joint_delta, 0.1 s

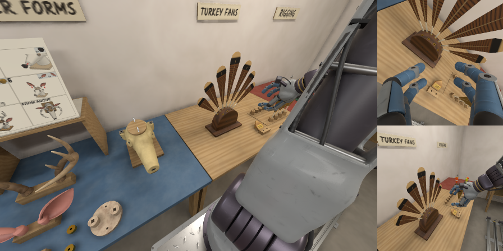R joints 76 17 115 61 49 -72, 564 -467 280, 70 -6 -71, 48 -70 53, 58, tips 18 -37 146, 18 37 146, -18 37 147, -18 -37 146. Torso joints 430. Base. Camera 276 147 590, 65 -38 -65, -51 -86 0

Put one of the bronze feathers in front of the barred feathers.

R530536496591517461499t500500500i500500500m500500500r500499500 B500500500
